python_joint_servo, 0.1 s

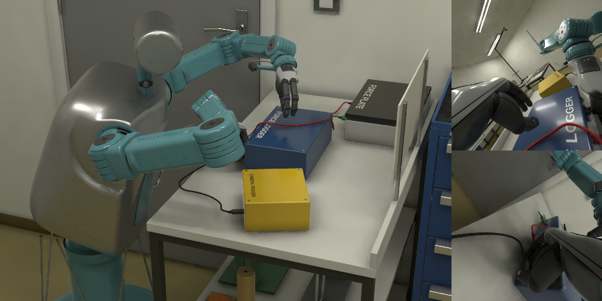R joints 133 24 -93 135 68 -63 39, 441 19 20, 34 -9 -94, 25 97 0, 0, tips 20 35 105, 19 56 107, 7 45 63. L joints 125 56 -84 109 131 -41 -26, 552 80 142, 8 -50 -86, -28 82 -50, 24, tips 15 -27 124, 21 -66 125, 4 -66 125. Torso joints 70. Base. Camera 635 -1797 929, -12 89 -43, 99 13 -2
right.servo_j([2.320, 0.426, -1.618, 2.354, 1.186, -1.091, 0.685])
right.gripper.move(0.000)
right.move_thumb(0.020, 0.035, 0.105)
right.move_index(0.019, 0.056, 0.107)
right.move_middle(0.007, 0.045, 0.063)
left.servo_j([2.181, 0.969, -1.466, 1.905, 2.290, -0.709, -0.462])
left.gripper.move(0.024)
left.move_thumb(0.015, -0.027, 0.124)
left.move_index(0.021, -0.066, 0.125)
left.move_middle(0.004, -0.066, 0.125)
torso.move(0.070)
base.move(0.000, 0.000, 0.000)

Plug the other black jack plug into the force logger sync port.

right.servo_j([2.338, 0.425, -1.630, 2.349, 1.191, -1.081, 0.694])
right.move_thumb(0.019, 0.047, 0.099)
right.move_index(0.021, 0.045, 0.101)
left.servo_j([2.183, 0.968, -1.465, 1.902, 2.291, -0.711, -0.462])
left.move_index(0.021, -0.067, 0.125)
